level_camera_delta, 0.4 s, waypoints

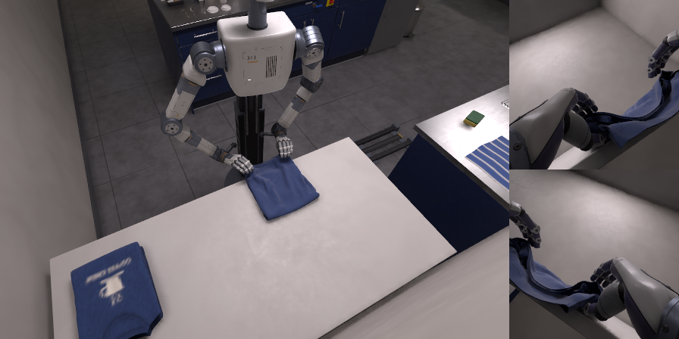R -29 1137 815, 70 37 -61, 28 -93 -25, 44, tips 15 18 124, 21 76 125, 4 76 126, -13 76 122, -27 78 109. L 144 1138 903, 9 37 -92, -3 93 37, 43, tips 15 -18 125, 21 -76 125, 4 -76 125, -13 -77 122, -28 -78 109. Base. Camera 1183, 0 81 59, 100 0 0

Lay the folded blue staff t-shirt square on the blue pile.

R499503502500499500488t500508499i500495499m500495499r500493500l500493500 L501501502500500500488t500493499i500505500m500503500r500508500l500508500 B500500500
